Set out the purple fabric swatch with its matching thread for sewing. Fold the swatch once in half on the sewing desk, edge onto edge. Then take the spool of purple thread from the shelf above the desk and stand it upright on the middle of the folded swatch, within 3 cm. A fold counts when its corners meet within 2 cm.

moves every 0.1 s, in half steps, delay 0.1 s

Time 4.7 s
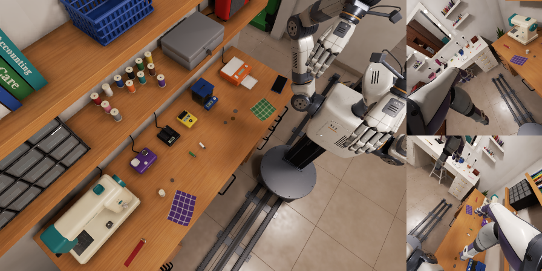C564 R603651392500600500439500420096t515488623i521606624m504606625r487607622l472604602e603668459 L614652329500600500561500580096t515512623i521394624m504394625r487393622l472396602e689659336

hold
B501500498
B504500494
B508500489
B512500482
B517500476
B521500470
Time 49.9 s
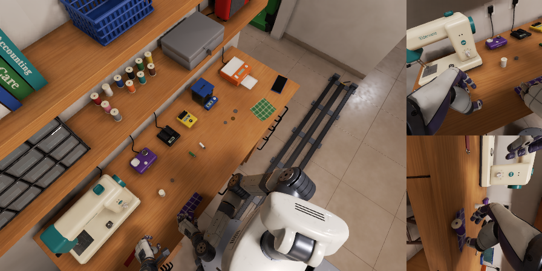C564 R488816287516571569402500522041t515519625i524575625m507576625r490540566l479539559e551778318 L449794259523593529578500438018t515476624i515430625m506456574r490460566l479461560e448710157

R502528504e522510493
R500526500e519508490
R498524499e514506491
R500520500
R500512500
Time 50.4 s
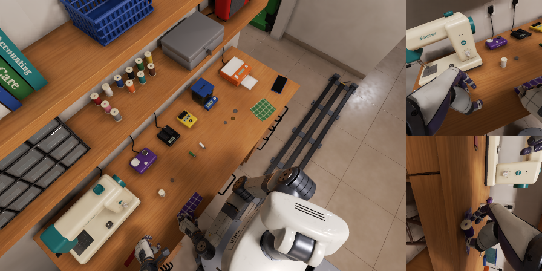C564 R488822288516571569402500522041t515519625i524575625m507576625r490540566l479539559e555780315 L449795259523593529578500438018t515476624i515430625m506456574r490460566l479461560e448710157

hold
hold
hold
Rt500507500i500495500m500495500
hold
Rt500507500i500495500m500495500
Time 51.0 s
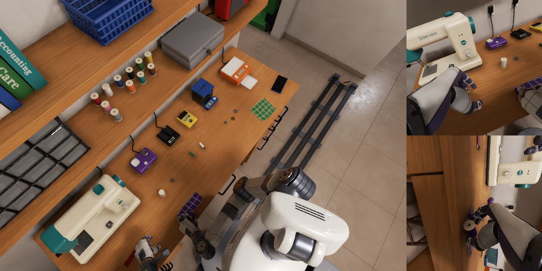C564 R488824288515571569402500522033t515524625i524572625m507572625r490540566l479539559e555780315 L449795259523593529578500438018t515476624i515430625m506456574r490460566l479461560e448710157

Rt500506500i500495500m500495500
Rt500505500i500495500m500495500
Rt500501500i500497500m500495500
Ri500500499m500495500
Rt500505498i499497499m500498499
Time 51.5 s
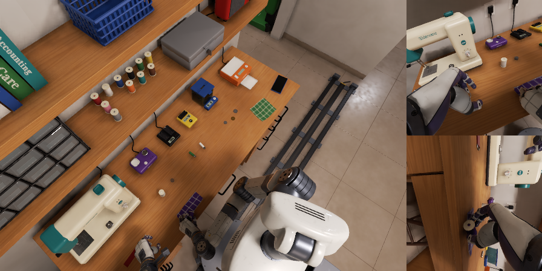C564 R488824288515571569402500522025t515526625i524568626m507566626r490540566l479539559e555780315 L449795259523593529578500438018t515476624i515430625m506456574r490460566l479461560e448710157

Rt501512497i499494499m500497498r500501498l500500499
Rt501517495i499492498m499494497r500500497l501500497
Rt501517495i499491498r500500497
Rt502516496r500500497l501501497
Rr500500497
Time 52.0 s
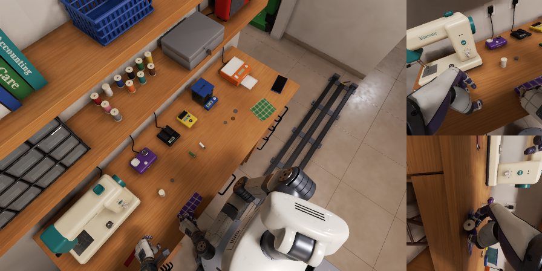C564 R488824288515571569402500522022t514529624i524567625m506565625r490540563l479539557e555780315 L449795259523593529578500438018t515476624i515430625m506456574r490460566l479461560e448710157

Rr500500497l500500498
Rr500500497l500500498
R500498500
R500490500r500501497l500501498
R500478500e508504497
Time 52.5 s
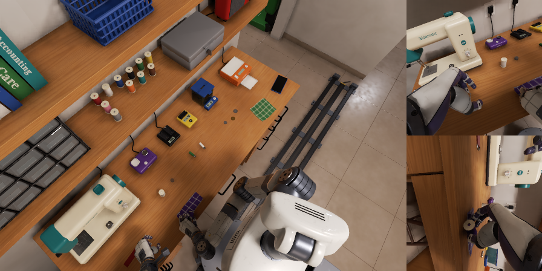C564 R488823288515571569402500522022t515529624i524567626m506565625r490540558l479540553e555780315 L449795259523593529578500438018t515476624i515430625m506456574r490460566l479461560e448710157

R497464503e514506493
R496456505r500501499l500501499e518508489
R495454509497500503500e521508491
R494460513493500502500e527510494
R496472517482500505500r500501499l500500499e538510499
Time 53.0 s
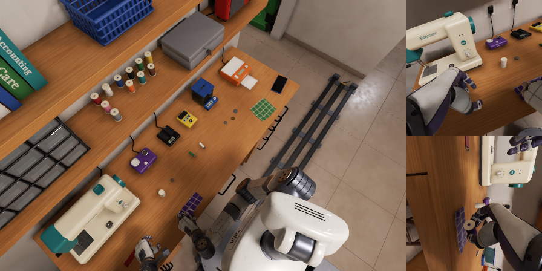C564 R487813289515573567402500522022t515529624i524567626m506565625r490542557l478542552e560782313 L449795259523593529578500438018t515476624i515430625m506456574r490460566l479461560e448710157

R498484517469500508500
R502492515464500508500
R502494515462498510500
R501496517462498510500
R501498517461500508500
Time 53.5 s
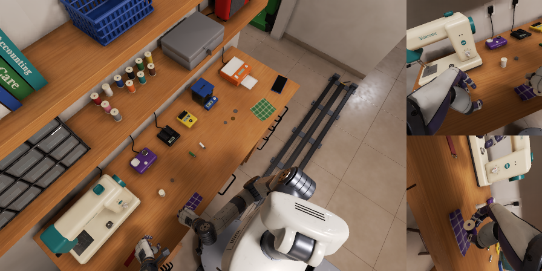C564 R487811293508590542402499521022t515529624i524567626m506565625r490542556l478542551e570783319 L449795259524593529578500438018t515476624i515430625m506456574r490460566l479461560e448710157

R501498517461500508500
R503500518461500508500
R503500521462500510500
R501502520461500508500
R501502520460500510500
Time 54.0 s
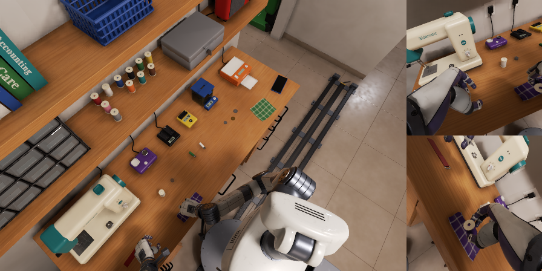C564 R487811296502599513402499521022t515529624i524568626m506565625r490542556l478542551e579782325 L449795259524593529578500438018t515476624i515430625m506456574r490460566l479461560e448710157

R501502520460500510500e541484541
R504502520461500508500
R503502521461500508500
R503504518461500508500
R503504518461500508500
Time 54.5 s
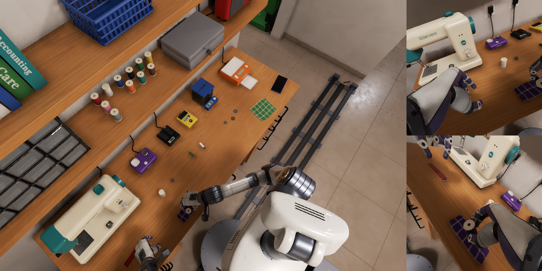C564 R488812299495598479402500521022t515529624i524568626m506565625r490542556l478542551e589779334 L449795259524593529578500438018t515476624i515430625m506456574r490460566l479461560e448710157

R503504518461500508500
R501504520461500508500
R501504520460500510500
R501504520460500510500
R503506521461500508500
